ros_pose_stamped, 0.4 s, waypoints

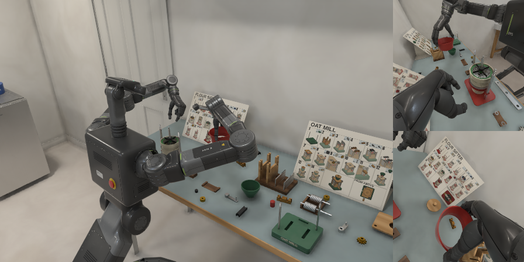R 502 -115 246, 0 0 -100, 91 42 0, 96, tips 15 -17 121, 21 109 122, 4 104 125, -12 101 122, -28 101 104. L 500 234 227, -48 -3 -88, -5 100 -1, 23, tips 15 -20 125, 15 -73 126, 7 -44 74, -10 -40 66, -21 -39 60. Base. Camera -559 -1059 991, 61 64 -46, 70 -71 -6
right_pose: {position: {x: 0.5018, y: -0.1152, z: 0.2460}, orientation: {x: 0.539, y: 0.842, z: -0.001, w: 0.003}}
right_gripper: {position: 0.0960}
right_thumb: {thumb_x: 0.0153, thumb_y: -0.0168, thumb_z: 0.1206}
right_index: {index_x: 0.0214, index_y: 0.1089, index_z: 0.1218}
right_middle: {middle_x: 0.0044, middle_y: 0.1042, middle_z: 0.1255}
right_ring: {ring_x: -0.0122, ring_y: 0.1012, ring_z: 0.1216}
right_little: {little_x: -0.0276, little_y: 0.1014, little_z: 0.1039}
left_pose: {position: {x: 0.5003, y: 0.2345, z: 0.2274}, orientation: {x: 0.025, y: -0.969, z: 0.010, w: 0.247}}
left_gripper: {position: 0.0235}
left_thumb: {thumb_x: 0.0149, thumb_y: -0.0201, thumb_z: 0.1246}
left_index: {index_x: 0.0152, index_y: -0.0735, index_z: 0.1256}
left_middle: {middle_x: 0.0066, middle_y: -0.0438, middle_z: 0.0740}
left_ring: {ring_x: -0.0096, ring_y: -0.0403, ring_z: 0.0659}
left_little: {little_x: -0.0214, little_y: -0.0392, little_z: 0.0598}
base: {forward: 0.0000, left: 0.0000, turn_left: 0.000}

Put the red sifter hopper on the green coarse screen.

right_pose: {position: {x: 0.4775, y: -0.0698, z: 0.2850}, orientation: {x: 0.539, y: 0.842, z: -0.001, w: -0.003}}
right_gripper: {position: 0.0937}
right_thumb: {thumb_x: 0.0128, thumb_y: -0.0071, thumb_z: 0.1226}
right_index: {index_x: 0.0201, index_y: 0.0999, index_z: 0.1245}
right_middle: {middle_x: 0.0051, middle_y: 0.0943, middle_z: 0.1265}
right_ring: {ring_x: -0.0125, ring_y: 0.0959, ring_z: 0.1224}
right_little: {little_x: -0.0275, little_y: 0.1014, little_z: 0.1039}
left_pose: {position: {x: 0.5003, y: 0.2343, z: 0.2273}, orientation: {x: 0.025, y: -0.969, z: 0.010, w: 0.246}}
left_gripper: {position: 0.0233}
left_thumb: {thumb_x: 0.0151, thumb_y: -0.0204, thumb_z: 0.1245}
left_index: {index_x: 0.0151, index_y: -0.0728, index_z: 0.1256}
left_middle: {middle_x: 0.0066, middle_y: -0.0437, middle_z: 0.0736}
left_ring: {ring_x: -0.0096, ring_y: -0.0404, ring_z: 0.0655}
left_little: {little_x: -0.0213, little_y: -0.0393, little_z: 0.0598}
base: {forward: -0.0003, left: 0.0000, turn_left: 0.000}
